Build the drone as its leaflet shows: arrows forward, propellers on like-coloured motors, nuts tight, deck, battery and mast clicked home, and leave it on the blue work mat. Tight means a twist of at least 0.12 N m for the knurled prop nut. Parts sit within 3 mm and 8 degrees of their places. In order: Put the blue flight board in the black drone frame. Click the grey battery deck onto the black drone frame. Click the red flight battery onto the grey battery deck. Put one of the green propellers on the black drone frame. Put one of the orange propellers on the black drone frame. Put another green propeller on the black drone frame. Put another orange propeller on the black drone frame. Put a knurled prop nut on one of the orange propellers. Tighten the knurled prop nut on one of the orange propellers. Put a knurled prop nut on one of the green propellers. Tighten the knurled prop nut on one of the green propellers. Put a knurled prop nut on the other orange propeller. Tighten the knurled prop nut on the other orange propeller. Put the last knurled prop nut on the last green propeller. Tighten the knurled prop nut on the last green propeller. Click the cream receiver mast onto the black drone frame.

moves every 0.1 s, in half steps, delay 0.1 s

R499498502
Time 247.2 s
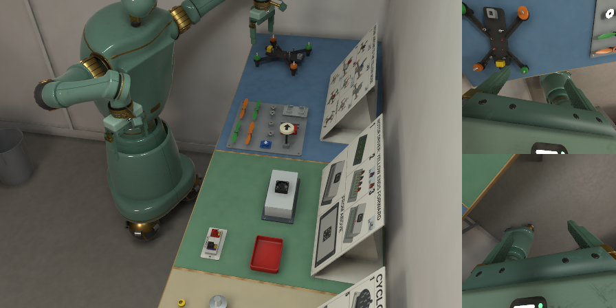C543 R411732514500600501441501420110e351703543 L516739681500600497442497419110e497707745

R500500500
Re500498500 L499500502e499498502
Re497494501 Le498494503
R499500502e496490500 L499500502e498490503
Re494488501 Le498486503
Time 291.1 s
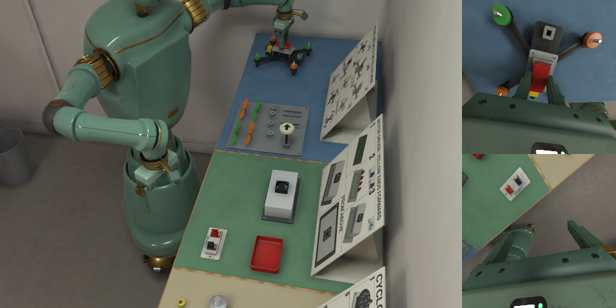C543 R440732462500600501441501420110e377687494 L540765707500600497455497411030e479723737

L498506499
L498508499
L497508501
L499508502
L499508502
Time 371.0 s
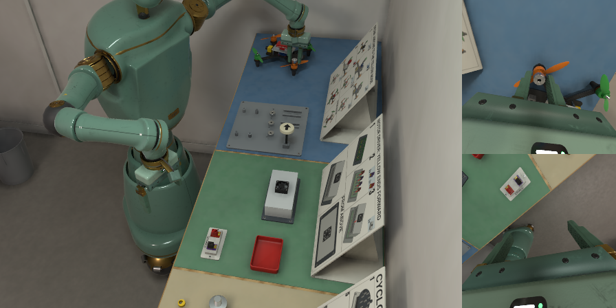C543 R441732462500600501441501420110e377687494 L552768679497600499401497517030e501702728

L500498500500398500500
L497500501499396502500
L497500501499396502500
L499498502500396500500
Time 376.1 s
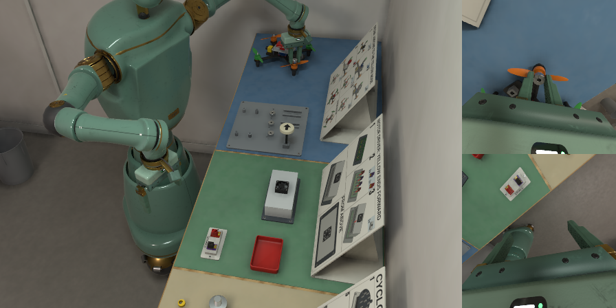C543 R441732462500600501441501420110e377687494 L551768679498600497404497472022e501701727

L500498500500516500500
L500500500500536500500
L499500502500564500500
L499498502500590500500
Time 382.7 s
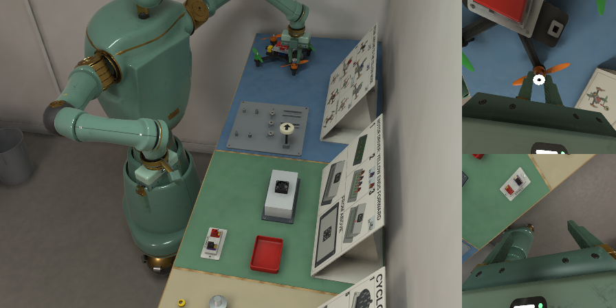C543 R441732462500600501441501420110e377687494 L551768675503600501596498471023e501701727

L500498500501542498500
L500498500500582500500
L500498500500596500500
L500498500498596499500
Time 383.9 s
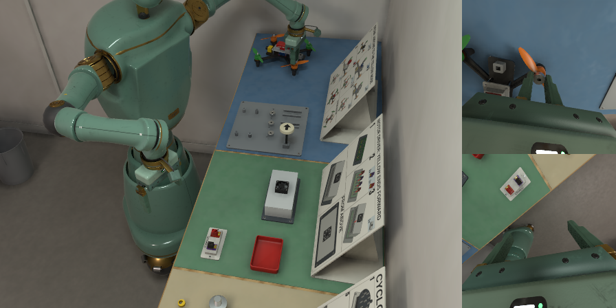C543 R441732462500600501441501420110e377687494 L550768678500600497448497414023e501701727

hold
hold
hold
L500498500500516500500
L500498500500534500500
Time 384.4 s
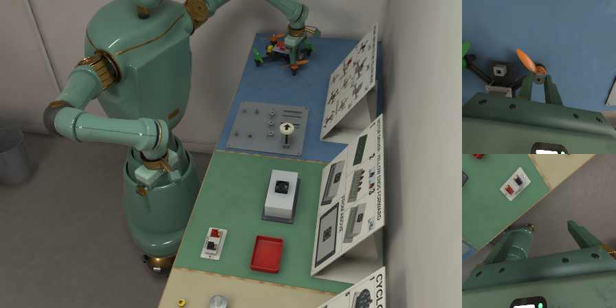C543 R441732462500600501441501420110e377687494 L550768678500600497443497418023e501701727

L500498500500558500500
L498498499500578500500
L498498499500588500500
L499498502500592500500
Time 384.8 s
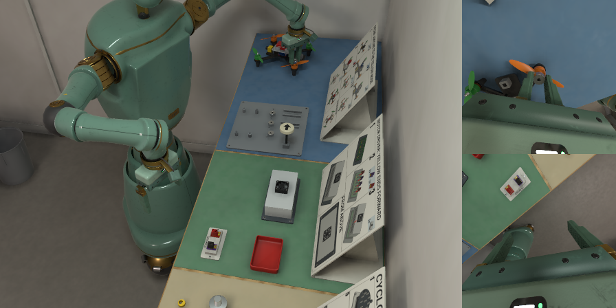C543 R441732462500600501441501420110e377687494 L551768679498600497413497450023e501701727

L499498502498590499500
L499498502500588500500
L499498502500590500500
Re498500499 L499498502500592500500e499508502
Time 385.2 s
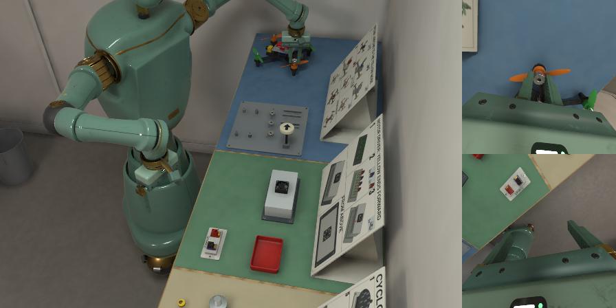C543 R441732462500600501441501420110e377687494 L552768679497600499403497524023e501701727

L499498502500590500500
L498498499500582500500
L498498499500552500500
L497498501500520500500
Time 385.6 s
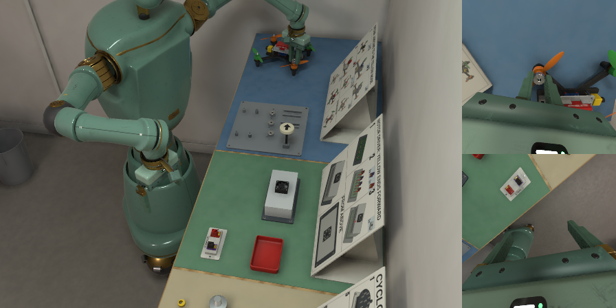C543 R441731462500600501441501419110e377687494 L553768678496600501431497572023e501702727

L499498502
hold
L500498500500502500500
L500498500500514500500
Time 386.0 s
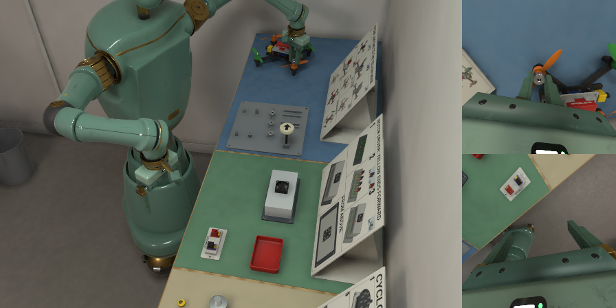C543 R441732462500600501441501420110e377687494 L553768678496600501432497574023e501702727

L499498502500532500500
L499500502500558500500
L499500502500580500500
L499498502500590500500
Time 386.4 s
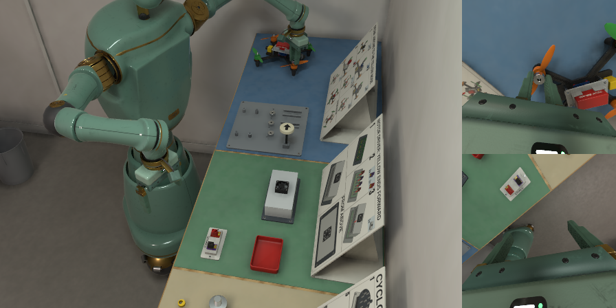C543 R441732462500600501441501420110e377687494 L554768677497600502467497594023e501702727

L499498502500590500500
L499498502500590500500
L499498502500590500500
L499498502498590499500
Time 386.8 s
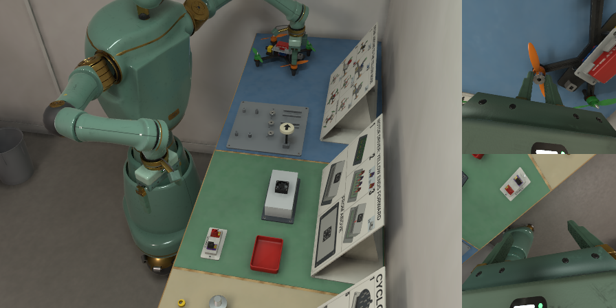C543 R441732462500600501441501420110e377687494 L554768676499600504533497594023e501702727

L499498502498590499500
L499498502500590500500
L500498500500584500500
L500498500500552500500
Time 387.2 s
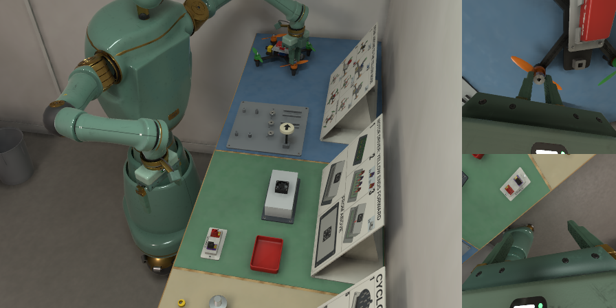C543 R441732462500600501441501420110e377687494 L553768675501600503584497554023e501702727

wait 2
L497498501500500500500
hold
L499498502500500500507
hold
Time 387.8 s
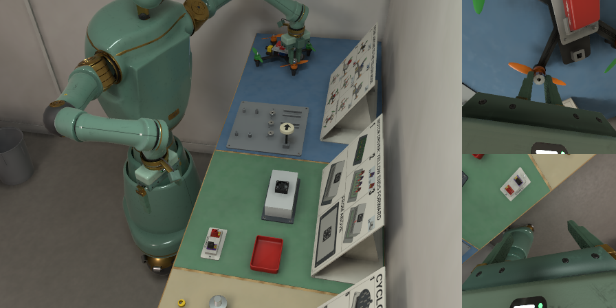C543 R441732462500600501441501420110e377687494 L552768675501600503588497547023e501702727

hold
hold
L498500499500492500500
L498500499500456500500
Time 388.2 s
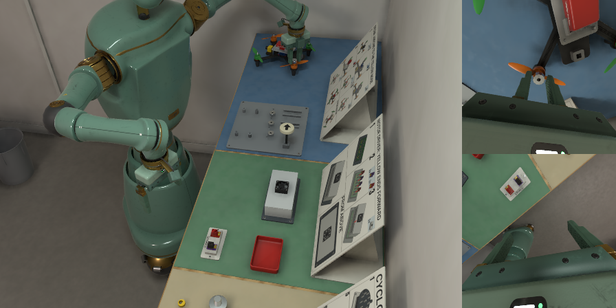C543 R441732462500600501441501420110e377687494 L552768675501600503588497548030e501702727

L500500500500418500500
L500498500500400500500
L500498500500398500500
L499498502500396500500
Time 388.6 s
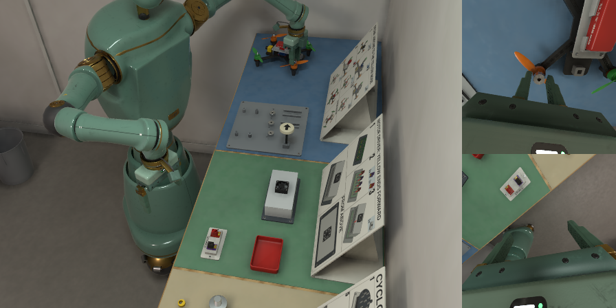C543 R441732462500600501441501420110e377687494 L554768675499600503545497589030e501701727

L499500502500396500500
L498500499500396500500
L500500500500396500500
L500498500500396500500
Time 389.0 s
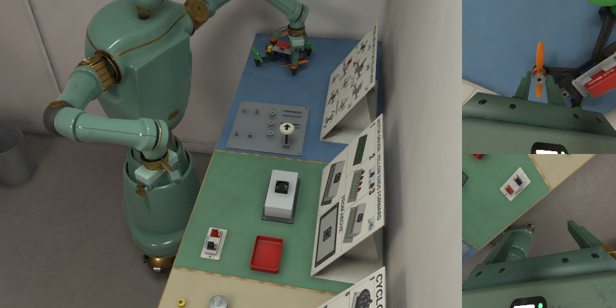C543 R441732462500600501441501420110e377687494 L554768677497600502469498595030e501701727

L500498500500396500500
L497500501502396501500e502506501
L499500502502396501500
L500498500500396500500
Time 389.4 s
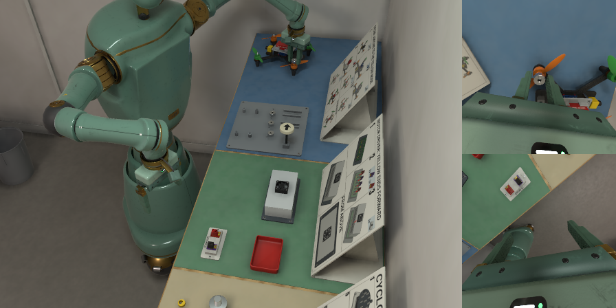C543 R441732462500600501441501420110e377688494 L553768679496600500416497554030e501701727

L500498500500394500500
L500498500500396500500
L499500502500398500500
L499500502500396500500
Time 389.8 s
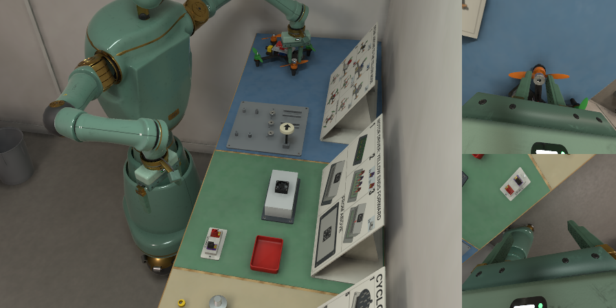C543 R441732462500600501441501420110e377688494 L551768679498600497405497469030e501701727

L499500502500396500500
L500500500500396500500
L500498500500396500500e501504503
L498498499500396500500
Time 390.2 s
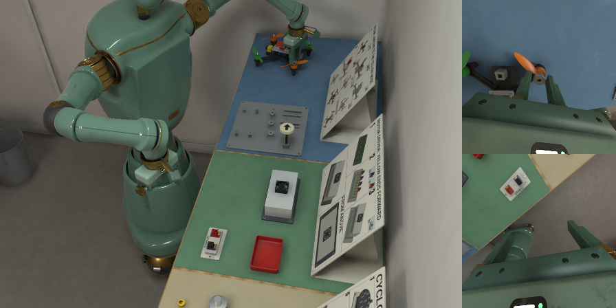C543 R441732462500600501441501420110e377688494 L550768678500600497446497416030e501700727

L500498500500394500500
L499500502500396500500
L500500500500396500500
L498500499500396500500
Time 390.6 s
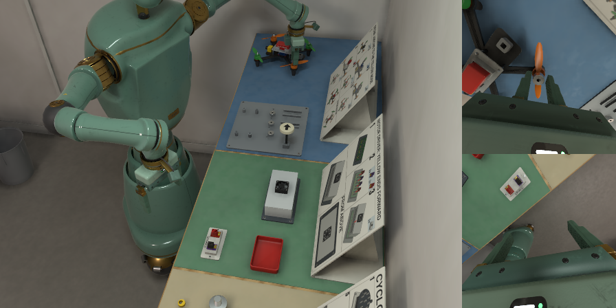C543 R441732462500600501441501420110e377687494 L549768677502600498522497402030e501701727

L500498500500396500500
L499498502500396500500
L499500502498402499500
L497500501500440500500
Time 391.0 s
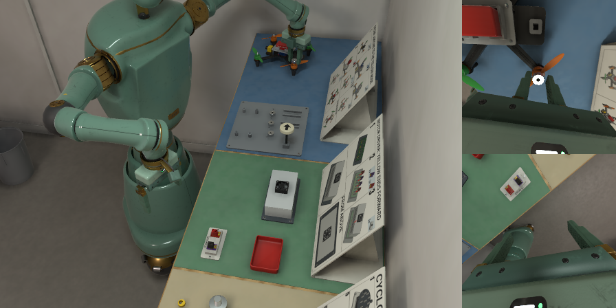C543 R441732462500600501441501420110e377687494 L550768675503600500589497454030e501700727

L498498499500478500500
hold
L500500500500502500497
hold
